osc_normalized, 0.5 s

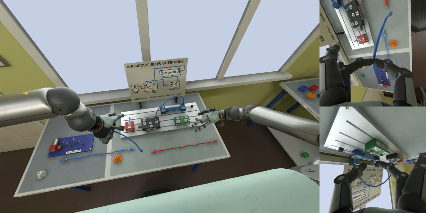R 554 -358 125, 47 57 -67, -77 64 0, 29, tips 0 -24 144, 23 103 129, 0 23 146, -23 100 131. L 452 153 289, 30 -12 -95, -88 35 -32, 0, tips 0 11 129, 23 -82 143, 0 -7 131, -23 -82 143. Base. Camera 129 -15 843, 61 -11 -79, -18 -98 0

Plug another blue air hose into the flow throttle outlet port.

[0.000, 0.000, 0.000, 0.000, 0.000, 0.000, 0.54, 0.000, 0.000, 0.000, 0.000, 0.000, 0.000, 0.000, 0.000, 0.000, 0.000, 0.000, 0.000, 0.000, 0.000, 0.000, 0.000, 0.000, 0.000, 1.00, 0.000, 0.000, 0.000, 0.000, 0.000, 0.000, 0.000, 0.000, 0.000, 0.000, 0.000, 0.000, 0.000, 0.000, 0.000]
